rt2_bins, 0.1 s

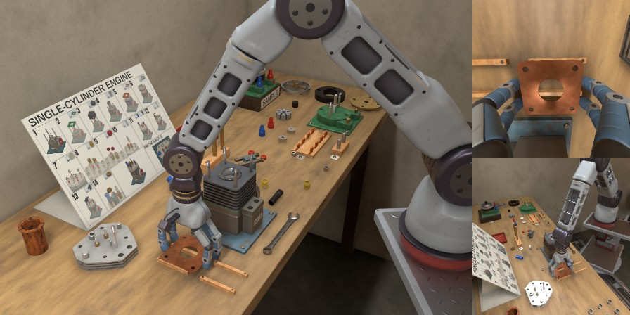R 813 -79 15, 1 0 -100, 85 -53 0, 94, tips 18 -55 146, 18 55 147, -18 54 147, -18 -55 147. Base. Camera 752 757 761, -4 -85 -52, -100 5 0

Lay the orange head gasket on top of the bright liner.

0 128 128 128 128 128 128 97 128 128 128 128 128 128 128 128 128 128 128 128 128 128 128
